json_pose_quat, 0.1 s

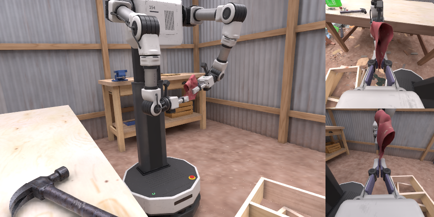R 377 -39 865, -22 98 0, 97 22 9, 2. L 362 28 898, 17 -93 -32, -98 -17 0, 6. Camera 1146 -615 1035, -84 49 -22, 51 86 -6
{"right": {"position": [0.377, -0.039, 0.865], "rotation": [0.533, -0.415, -0.571, -0.467], "gripper": 0.002}, "left": {"position": [0.362, 0.028, 0.898], "rotation": [0.373, 0.623, -0.523, 0.446], "gripper": 0.006}}

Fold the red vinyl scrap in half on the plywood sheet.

{"right": {"rotation": [0.532, -0.415, -0.571, -0.467], "gripper": 0.000}, "left": {"position": [0.361, 0.032, 0.902], "rotation": [0.354, 0.639, -0.540, 0.418], "gripper": 0.008}}
